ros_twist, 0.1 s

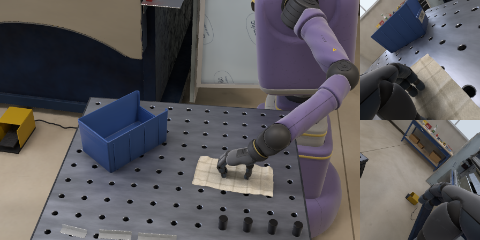R 412 36 1143, 0 0 -100, 100 0 0, 83, tips 17 -11 104, 26 92 107, 7 92 107. L 226 732 814, 2 -2 -100, -100 3 -2, 50, tips 16 -7 105, 26 -72 106, 7 -72 106. Camera 217 1809 1815, 13 -79 -60, -98 -18 2

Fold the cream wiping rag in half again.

right_twist: {linear: {x: 0.000, y: 0.000, z: 0.000}, angular: {x: 0.00, y: 0.00, z: 0.00}}
right_gripper: {position: 0.083}
right_thumb: {thumb_x: 0.000, thumb_y: 0.000, thumb_z: 0.000}
right_index: {index_x: 0.000, index_y: 0.000, index_z: 0.000}
right_middle: {middle_x: 0.000, middle_y: 0.000, middle_z: 0.000}
left_twist: {linear: {x: 0.002, y: 0.002, z: 0.018}, angular: {x: 0.00, y: 0.00, z: 0.00}}
left_gripper: {position: 0.037}
left_thumb: {thumb_x: 0.000, thumb_y: 0.000, thumb_z: 0.000}
left_index: {index_x: 0.000, index_y: 0.000, index_z: 0.000}
left_middle: {middle_x: 0.000, middle_y: 0.000, middle_z: 0.000}
